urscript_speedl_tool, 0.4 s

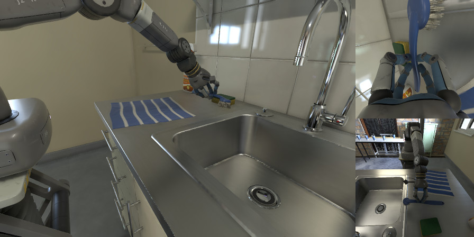R 137 174 697, 59 73 33, -80 48 37, 20, tips 0 -16 121, 13 0 122, 0 17 121, -15 0 124. Camera 1150, 0 38 93, 100 0 0

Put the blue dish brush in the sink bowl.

speedl(in_tool([0.139, -0.125, -0.084, 0.01, 0.17, 0.16]), a=5)
rq_move(246)
set_thumb([0.000, 0.005, -0.006])
set_index([-0.008, 0.000, -0.008])
set_middle([0.000, -0.006, -0.005])
set_ring([0.010, 0.000, -0.007])
